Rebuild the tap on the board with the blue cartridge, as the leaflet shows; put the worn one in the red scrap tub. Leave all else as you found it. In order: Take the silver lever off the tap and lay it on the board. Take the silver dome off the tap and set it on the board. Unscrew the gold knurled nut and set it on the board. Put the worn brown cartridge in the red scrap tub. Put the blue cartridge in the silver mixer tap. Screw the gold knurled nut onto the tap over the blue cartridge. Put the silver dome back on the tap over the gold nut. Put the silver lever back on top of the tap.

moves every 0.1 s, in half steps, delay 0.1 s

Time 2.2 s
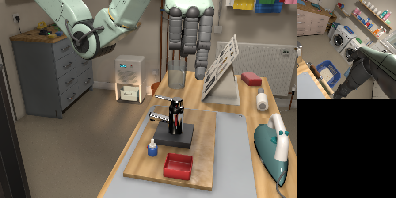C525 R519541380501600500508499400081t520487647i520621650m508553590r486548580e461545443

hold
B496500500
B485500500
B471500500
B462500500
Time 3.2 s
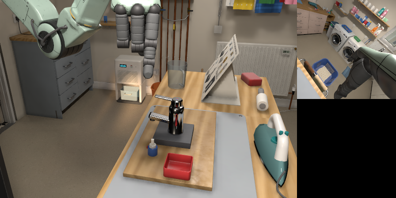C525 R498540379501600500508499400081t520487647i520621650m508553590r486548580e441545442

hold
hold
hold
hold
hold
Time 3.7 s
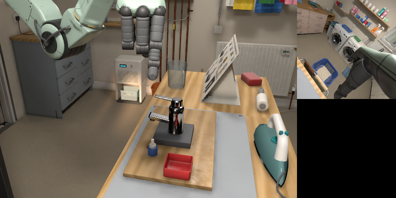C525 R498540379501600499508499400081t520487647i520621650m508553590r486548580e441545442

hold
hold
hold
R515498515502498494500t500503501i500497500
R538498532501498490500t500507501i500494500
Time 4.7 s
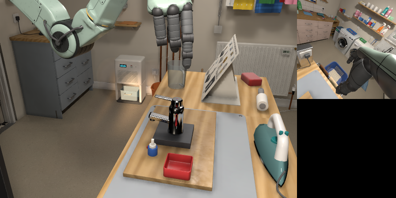C525 R516540397517599502512500401060t520502649i520608650m508553590r486548580e445546449

R513500603504496476500t500508500i500495500
R509500604505494478500t500503500i500496500
R507502606505494480500t500502500
R505506606507494480500t500502500i500496500
R501512604507494480500t500513499i500487499m500500497r500500497
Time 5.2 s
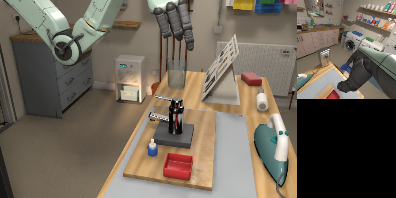C525 R521540426538592507517501401048t520510649i520601650m508553590r486548580e440556464

R493524601505494480500t499501500i499500500m500499500r501500500
R484538595505494478500t500499500m500500501
R476554586507494478500r500500501
R467564576507494478500
R462570565505494480500
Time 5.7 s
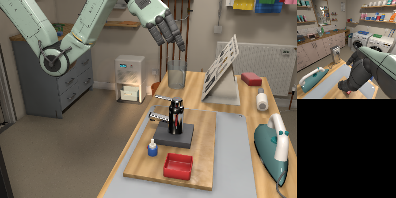C525 R518550452556582513522501402045t520512649i519600650m508553590r487548580e424570478

R462572557505496482500
R462572557505496482500
R462572557505494480500
R467576550505496482500
R475578540505496486500
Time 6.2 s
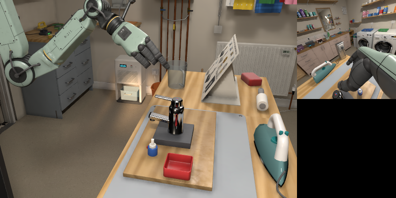C525 R508570469569570519526500403045t520512649i519600650m508553590r487548579e390582485

R486578527503496490500
R499576516
R506566506
R506552502
R502532502
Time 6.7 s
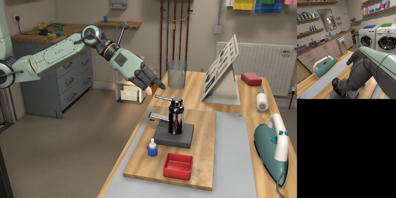C525 R506589475573565521528500404045t520512649i519600650m508553590r487548579e372583484

R500514500
R500502500
hold
Rt500501500
R510510503t500505500i501497500
R525526510t499506500i500496500
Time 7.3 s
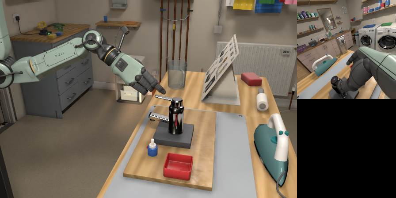C525 R507592475573565521528500404045t520512649i519600650m508553590r487548579e371583484

R539540515i500496500
R549550519t500504500i500495500
R549552519500502500500t500504500i500495500
R543546517t500504500i500495500
R533538514t500504500i500495500
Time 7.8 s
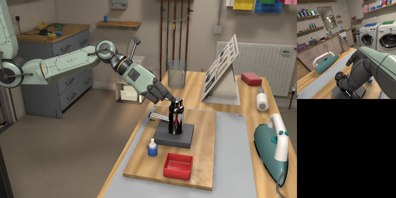C525 R517603479573565521527500404035t519519649i520594650m508553590r487548579e380583485

R525532508t500504500i500494500
R516520505t500504500i500494500
Rt500504500i500494500
Rt500505500i500494500
Rt501500500i500494500
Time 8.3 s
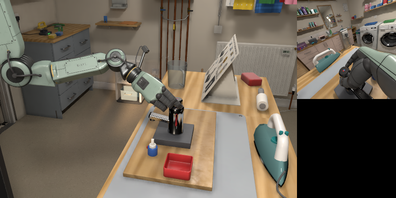C525 R524611481573565521527500404026t519524649i520586650m508553590r487548579e386582486

Ri501494500
Ri500497500
Rt501509498i501492498m500500498r500500499
Rt501517497i502487496m500499496r500500497
Rt502522496i503482495r500500496
Rt501520496m500500496
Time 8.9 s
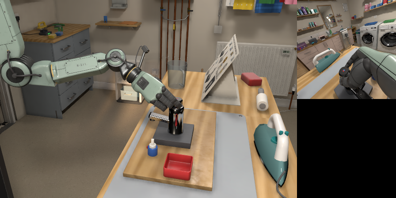C525 R523611481573565521527500404021t520526649i520581650m508552587r487548578e385582486

Rm500500496r500500497
Rm500500496r500500497
Rm500500496r500500497
Rm500500496r500501497
Rm500500496r500501497
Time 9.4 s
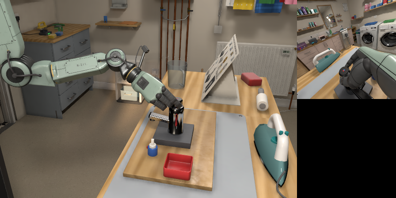C525 R523611481573565521527500404020t519527649i521581650m508552582r487548573e385582486

R500498498
Rt502519496m500501497r500501497
hold
hold
R500492498m500501499r500502499
R500484498
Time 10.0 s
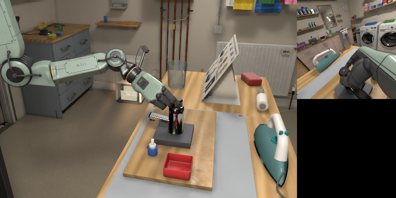C525 R523610481573565521527500404021t519527649i521581650m508553577r487550568e385582486

R500470498
R498464500
R499458512
R500460528
R502480554
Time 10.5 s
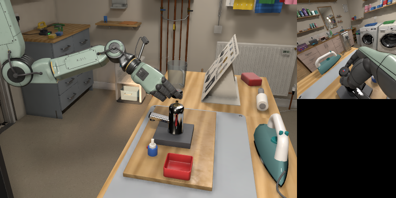C525 R523601483573565521527500404021t519527649i521581650m508554576r486552568e386582486

R501508576
R501540578
R501562570
R500572564
R498576560
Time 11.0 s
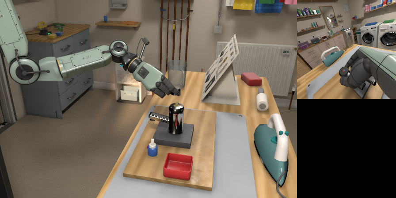C525 R524610502573565520527500404021t519527649i521581650m508554576r486552568e390582490

R498576558
R500576560
R500576558
R500570554
R499558542
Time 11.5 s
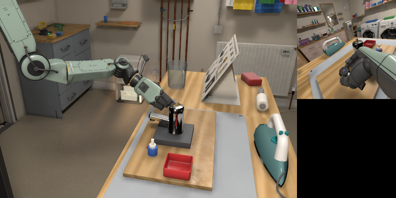C525 R524631518574565520527500404021t519527649i521581650m508554576r486552568e396580495

R498544528
R499534516
R498530506
R500526502t504519495i502483495
R500522500
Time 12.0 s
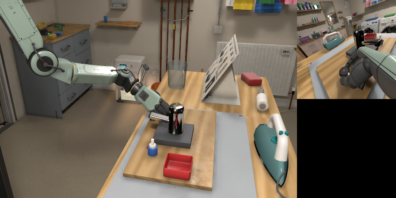C525 R524643524573565521527500404021t519527649i521581650m508554576r486552568e401578500

R500512500
hold
hold
Rt500509498i501491498
Rt499500500i500499500
Rt500499500i500501500
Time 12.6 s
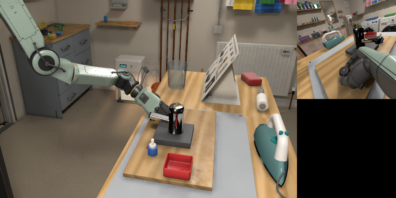C525 R524645524573565521527500404021t521527648i520581650m508554576r486552568e403577501

hold
Rt501500500i500501500
Rt501500500i500501500
R500496500t500496500i499506500m500500501r500500501
R500490500t499492500i499512500m500499506r500498505
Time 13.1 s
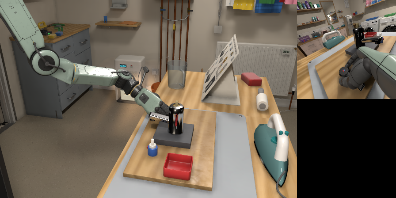C525 R524645524573565521527500404025t521525649i520583650m508554576r486552568e403578501

R500478500t499489500i500513500m500498509r500497508
R500464498t499489500i500512500m500498509r500497508
R497444492500498500500t499489500i500510500m500500507r500499506
R495430482t500489500i500510500m500500505r500499504
R492422466500496500500t500493500r500500503
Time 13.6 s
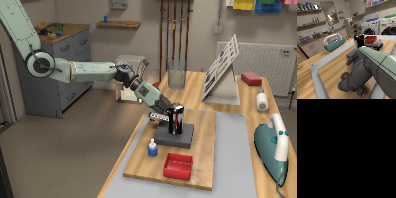C525 R524634523573565521528500404048t519510649i519601650m508552587r487549577e399579499

R489418453500494498500t500497500
R488418447500492498500
R488418443500492500500t500501500
R486424437500492500500
R483434429498492498500
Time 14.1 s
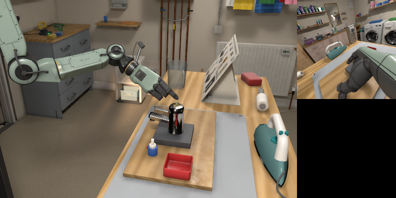C525 R520612509571565526534501406055t519505649i520606650m508552589r487549580e388582490

R481452419498494498500
R478468409500494498500
R478484403500492498500
R478498405500494498500
R487512423500496500500
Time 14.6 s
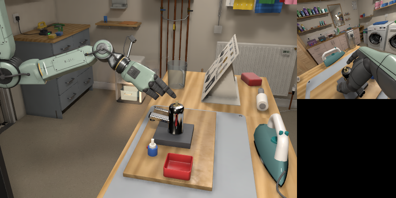C525 R514602486569565532542500409054t520506649i520606650m508552589r487549580e376583485

R500520446500498500500
R514526477
R520526499498500500500
R513516507
hold
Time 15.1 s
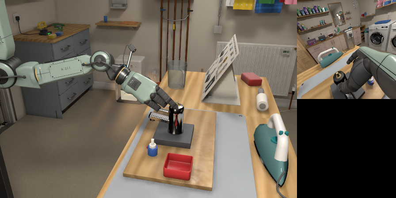C525 R516608476568565533544500410054t520506649i520606650m508552589r487549580e375583485

hold
hold
R512512505t500502500i500499500
R525526510t500505500i500496500
R529532514
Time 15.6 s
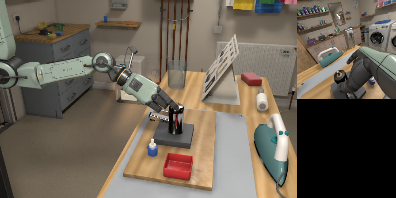C525 R517610478568565533544500410053t520506649i520606650m508552589r487549580e376583485

R527532512t500505500i500496500
R523526511t500504500i500496500
R517522509t500504500i500496500
Rt500504500i500496500
R502502500t500504500i500496500
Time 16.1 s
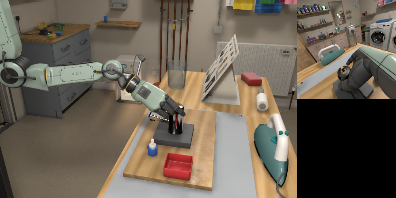C525 R524617481568565533544500410043t520513649i520599650m508552589r487549580e382583485

Rt500504500i500495500
Rt500504500i500495500
Rt500504500i500495500
R500500500t500499500i500495500
Ri500495500
Ri500494500
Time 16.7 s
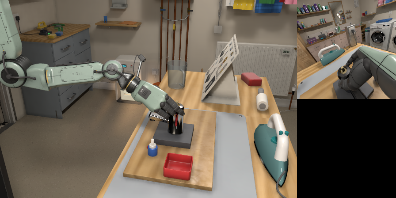C525 R524617481568565533544500410036t520517649i520592650m508552589r487549580e383583485

Ri500494500
Rt500501500i500499500
Rt500509499i501492498m500500499r500500499
Rt501517498i502485497m500500496r500500496
Rt501522497i502480495
Rm500500496r500500496
Rt501522497i503479495m500500496r500500497
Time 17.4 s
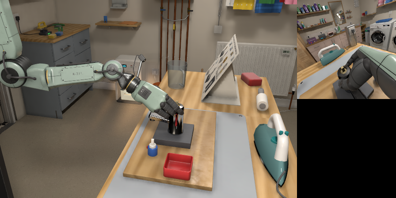C525 R524617480568565533544500410032t520518649i520587650m508552586r487549576e383583485

R498494500m500500496r500500497
R498486500m500500496r500500497
R500470500m500500496r500501497
R500460500
R500448500m500500497r500501497
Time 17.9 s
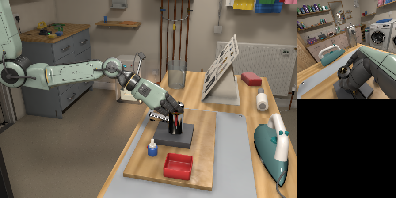C525 R524614481568565533544500410032t519519649i520587650m508552580r487549572e383583485

R502442504
R513446517m500501498r500501497
R524454534
R540462559
R551476579m500501499r500501499
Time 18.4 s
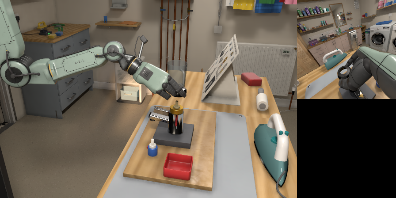C525 R526600484568565533544500410032t519519649i520587650m508553577r487551568e387582486

R554504585
R551534579
R542562565
R534580554
R529590546
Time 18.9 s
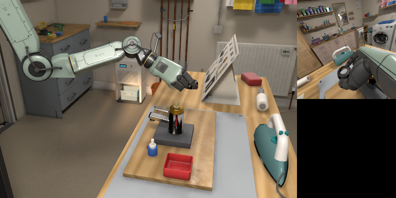C525 R540604505568565533543500410032t519519649i520587650m508554576r486552567e402579492

R527592540
R522586537
R520578533
R518572529
R516564525
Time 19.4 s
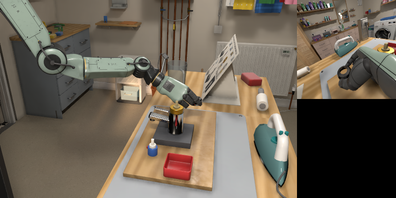C525 R548628517568565533544499410032t519519649i520586650m508554576r486552567e413574498

R511554519
R505542510
R502534502t503521496
R500530498
R500524498
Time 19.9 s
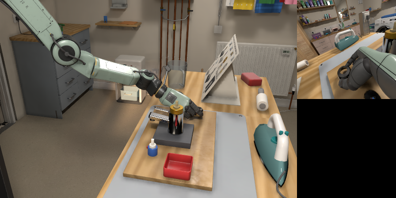C525 R551642521569565533544500410032t519519649i520586650m508554576r486552567e424568503

hold
R500502500
hold
hold
hold
Rt500517498i502483497
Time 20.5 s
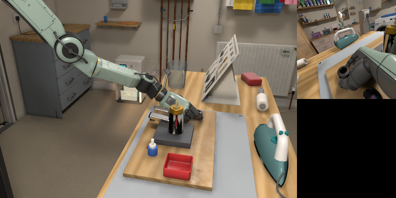C525 R551645521568565533544500410032t521519649i520587650m508554576r486552567e427566504

R500498500t500506499i501493499
Rt500499500i500501500
hold
Ri500501500
Rt500499500
R500496500t500498500i500502500
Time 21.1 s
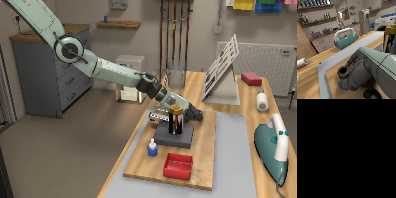C525 R551645521568565533544500410036t521517649i520589650m508554576r486552567e426567503

R500490500t500494500i500508500m500499503r500499503
R500478500t500492500i500512500m500499508r500497507
R498466498t499491500i500513500m500498509r500497508
R498448494500502502500t499496500i500508500m500499509r500498508
R493436486498504506500t499499500m500500506r500500506
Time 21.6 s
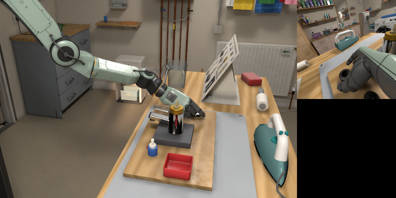C525 R550638521568566533543500410050t520508649i520602650m508552584r487548574e423569502

R486432475495508516500t500501500
R478436463494512526500t500501500m500501502r500500502
R473434458492514531500r500500501
R473430452492516535500
R470426448490518537500
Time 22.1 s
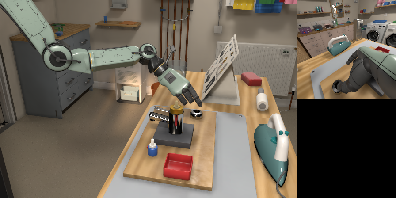C525 R544620511556580523534503406051t520508649i520603650m508553589r487548579e417573499

R470424448491518539500
R470426446491520541500
R470428444489520543500
R468438438487520543500
R463452432489520541500
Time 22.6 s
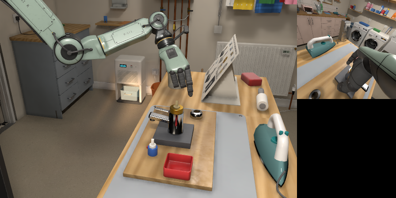C525 R533600494522597507513504401051t520508649i520603650m508553589r487549579e431565499

R464482434490518537500
R470516444492514529500
R481534461493510518500
R491538483497504510500
R498528496
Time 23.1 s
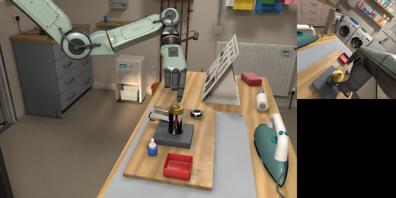C525 R525602482501600500502500400051t520508649i520604650m508553589r487549579e436561497

hold
hold
hold
R500516500t500504500i500497500
R502534502t500505500i500496500
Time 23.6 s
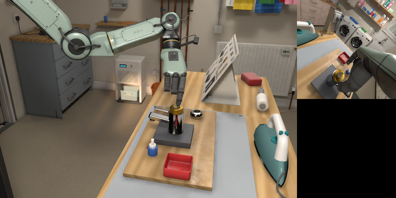C525 R525605482500600500502500400051t520508649i520603650m508553589r487549579e436561496

R500540502t500505500i500496500
R500538500t500505500i500496500
R498534500t500505500i500495500
R500526500500500498500i500495500
R500514500t500504500i500495500
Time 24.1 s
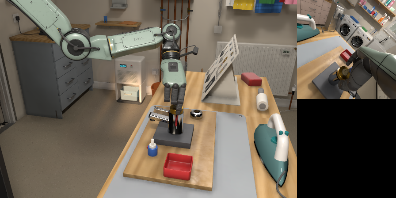C525 R525615482500600500502500400040t520516649i520597650m508553589r487549579e436562496

Rt500504500i500495500
Rt500504500i500495500
Rt500504500i500495500
Rt500504500i500495500
Rt500504500i500495500
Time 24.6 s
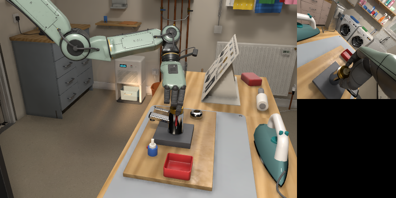C525 R525616482500600500502500400031t520521649i520589650m508553589r487549579e435562496

Rt500499500i500495500
Rt500505499i500494499
Rt501511498i501489497m500500496r500500497
Rt501517497i502484496r500500496
hold
Rt501517497i502484497m500500496r500500497
Rm500500496r500500497
